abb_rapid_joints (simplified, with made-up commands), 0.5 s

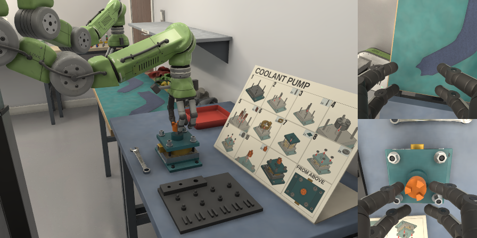R joints -21 -3 49 61 126 136 46, 497 -49 112, 2 -4 -100, -22 97 -4, 35, tips 19 -26 147, 18 25 147, -18 17 144, -18 -18 144. L joints 59 -10 63 61 116 152 -100, 296 561 170, 0 0 -100, 92 39 0, 55, tips 19 35 146, 18 -36 146, -18 -35 147, -18 35 146. Torso joints 841. Base. Camera 369 -899 481, 13 92 -38, 99 -14 -1
T_ROB_R: MoveAbsJ [-20.9,-2.9,49.0,61.0,126.3,136.1,45.9], v10, fine, tool0;
T_ROB_R: g_MoveTo 35.1;
T_ROB_R: Set_thumb [18.7,-26.2,146.9];
T_ROB_R: Set_index [18.4,24.8,146.7];
T_ROB_R: Set_middle [-18.4,17.5,144.0];
T_ROB_R: Set_ring [-18.4,-17.5,144.1];
T_ROB_L: MoveAbsJ [59.4,-9.7,62.7,61.5,116.3,152.2,-100.4], v10, fine, tool0;
T_ROB_L: g_MoveTo 54.7;
T_ROB_L: Set_thumb [18.7,35.1,146.2];
T_ROB_L: Set_index [18.4,-35.6,146.4];
T_ROB_L: Set_middle [-18.4,-35.1,146.6];
T_ROB_L: Set_ring [-18.4,35.3,146.1];
Set_torso [840.7];
Set_base [0.0,0.0,0.0];

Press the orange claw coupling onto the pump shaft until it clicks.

T_ROB_R: MoveAbsJ [-19.3,-3.0,48.5,61.9,129.2,135.9,45.4], v20, fine, tool0;
T_ROB_R: g_MoveTo 36.2;
T_ROB_R: Set_thumb [18.7,-26.0,146.9];
T_ROB_R: Set_index [18.4,26.1,146.6];
T_ROB_R: Set_middle [-18.4,25.5,146.0];
T_ROB_R: Set_ring [-18.4,-25.4,147.1];
T_ROB_L: Set_thumb [18.7,34.9,146.2];
T_ROB_L: Set_index [18.4,-36.2,146.3];
T_ROB_L: Set_middle [-18.4,-34.9,146.6];
T_ROB_L: Set_ring [-18.4,35.4,146.2];
Set_base [0.1,-0.1,0.0];
